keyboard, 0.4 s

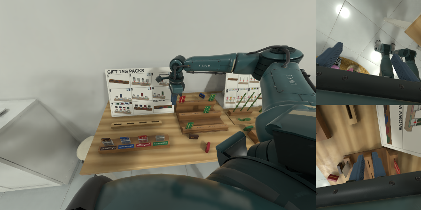R 87 383 456, 0 100 -1, -10 1 100, 19. L -486 318 23, 0 100 0, 88 0 47, 110. Base. Head -28 42. Camera 531, 0 67 74, 100 0 0

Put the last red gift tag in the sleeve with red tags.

R> d53 r3 w61
